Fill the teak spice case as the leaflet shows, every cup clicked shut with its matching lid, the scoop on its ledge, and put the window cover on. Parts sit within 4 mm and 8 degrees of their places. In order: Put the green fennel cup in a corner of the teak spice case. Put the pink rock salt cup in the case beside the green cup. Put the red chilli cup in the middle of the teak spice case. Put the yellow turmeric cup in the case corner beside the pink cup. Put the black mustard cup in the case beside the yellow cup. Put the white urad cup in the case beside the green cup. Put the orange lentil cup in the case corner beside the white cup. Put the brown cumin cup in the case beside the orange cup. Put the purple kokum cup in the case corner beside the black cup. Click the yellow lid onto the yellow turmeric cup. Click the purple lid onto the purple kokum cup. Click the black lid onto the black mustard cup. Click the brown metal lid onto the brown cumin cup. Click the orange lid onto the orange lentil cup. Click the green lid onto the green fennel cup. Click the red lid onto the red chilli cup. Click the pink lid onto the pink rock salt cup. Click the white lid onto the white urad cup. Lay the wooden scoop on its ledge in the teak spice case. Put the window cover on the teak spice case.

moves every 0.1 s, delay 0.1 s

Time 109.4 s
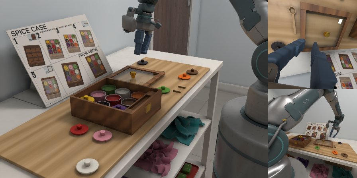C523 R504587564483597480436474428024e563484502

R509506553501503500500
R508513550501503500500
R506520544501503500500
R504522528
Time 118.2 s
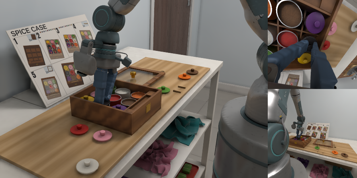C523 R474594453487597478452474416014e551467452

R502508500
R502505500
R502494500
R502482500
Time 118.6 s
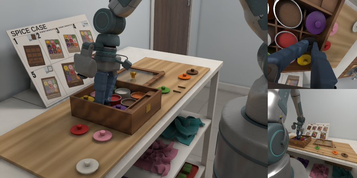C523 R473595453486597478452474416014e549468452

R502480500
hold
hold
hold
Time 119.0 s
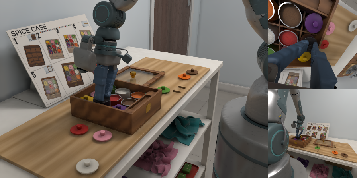C523 R474591453487597478452474416014e553466451

hold
hold
R501508500
R502516500500500500514
R502514500500500500505
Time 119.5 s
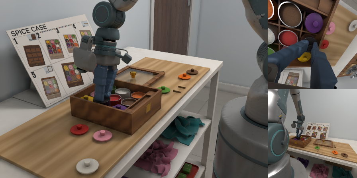C523 R474591453487597478452474416014e552466452

hold
R502500501
R501499501
R502487501500499500500
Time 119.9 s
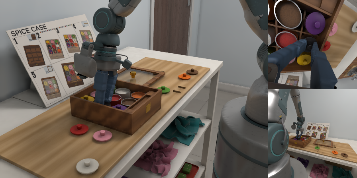C523 R474595453487597478452474416019e550468452

R504474503500498501505
R513464513500496501500
R524465524500493500500
R533476535500492500500
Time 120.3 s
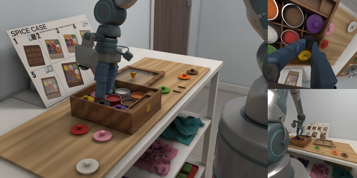C523 R475587455487597478454474415024e556464452

R538490540500491499500
R541499542500491499500
R541502543500491499500
R541503543500491499500
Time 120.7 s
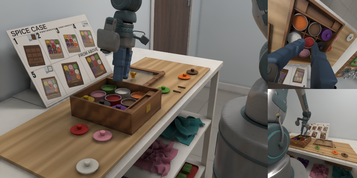C523 R487581469489596476464474411024e565460456

R541503543501491499500
R541503543501491500500
R541503544501491500500
R541503544501491499500
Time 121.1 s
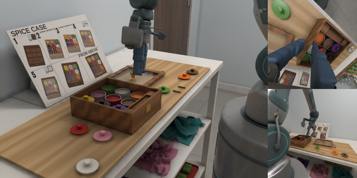C523 R506583488492596474477473406024e571460463

R541504544501491499500
R542504543501491499500
R542504543500491499500
R542503543501491499500
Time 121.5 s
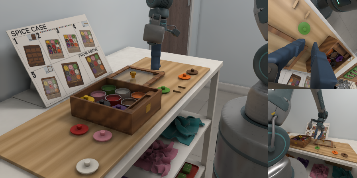C523 R520584504495596474487474404024e575461470

R541504544501492499500
R540503543501491499500
R540504543501491499500
R540503543501491499500
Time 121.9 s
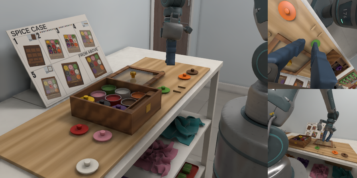C523 R538586525499596473500473404024e578463480

R541503543501491499500
R541503543501491499500
R540506542501491499500
R537513539501491499500
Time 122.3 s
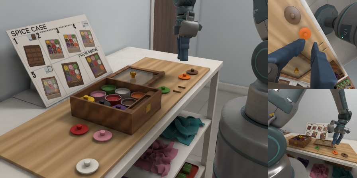C523 R555587543502596474513474404024e583467490

R532520534501492499500
R521523522501494499500
R510521511501495499500
R503513503
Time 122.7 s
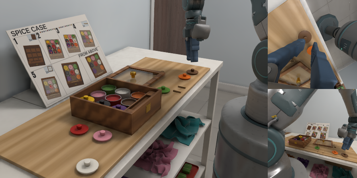C523 R567594556505596474523473406024e585474501

R501506501
R501502500
hold
hold
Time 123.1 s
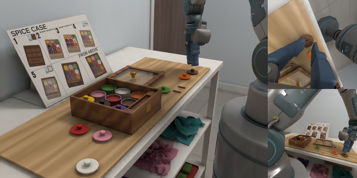C523 R568598558506597475525474407024e585476503

hold
R500498498
hold
hold
R500499499
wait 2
R499499498
hold
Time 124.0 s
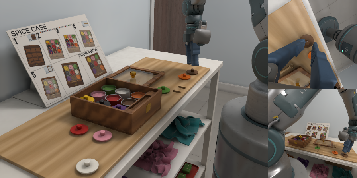C523 R568599558506597475525474407024e585476503

hold
hold
R500505499
R499511499
R499516499
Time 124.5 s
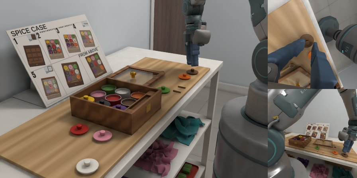C523 R568599557506597475525474407024e585476503

R500516499
R501512498
R501507498
R500503498500500500485
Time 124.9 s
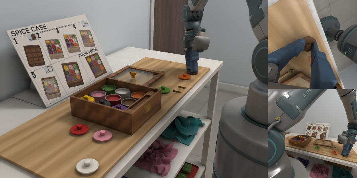C523 R568606558506597475525474407024e584479507

hold
hold
hold
hold
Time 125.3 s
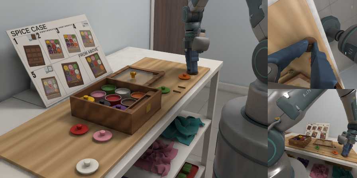C523 R568606558506597475525474407015e584479507

R501500498
R501497498
R500485497500498500500
R497472494500496500500
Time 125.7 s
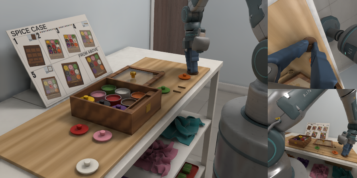C523 R568606557506596474525474407014e584479507

R488463482500494500500
R478464470500492500500
R470472459500490500500
R467482454500489500500
